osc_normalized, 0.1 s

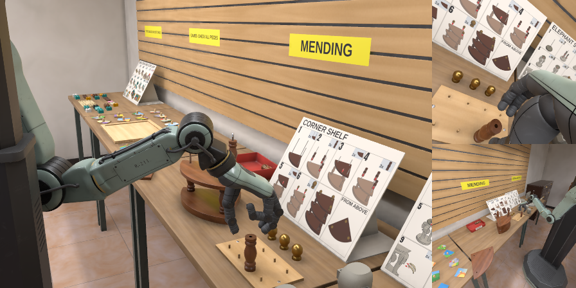R -20 -551 122, 0 0 -100, -2 -100 0, 49, tips 19 22 148, 31 90 150, 8 91 150, -13 49 80. Base. Camera -854 -305 576, 94 -19 -29, -20 -98 0

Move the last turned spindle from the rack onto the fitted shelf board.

[-0.001, 0.000, -0.014, 0.000, 0.000, 0.000, 0.15, 0.000, 0.000, 0.000, 0.000, 0.000, 0.000, 0.000, 0.000, 0.000, 0.000, 0.000, 0.000, 0.000, 0.000, 0.000]
